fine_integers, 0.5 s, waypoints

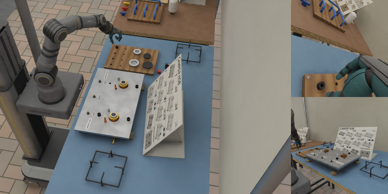R 327 391 60, 0 -1 -100, 71 70 -1, 18, tips 13 18 105, 13 60 106, 6 36 62. Base. Camera 713 -1008 1229, -9 65 -76, 98 17 3
32656,39102,6022,12132,28918,-135,1804,1270,1783,10455,1289,6047,10551,563,3647,6176,0,0,0

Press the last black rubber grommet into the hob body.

32721,40128,1043,11960,29039,-37,1830,1290,1824,10457,1288,6052,10549,562,3690,6136,0,4,0
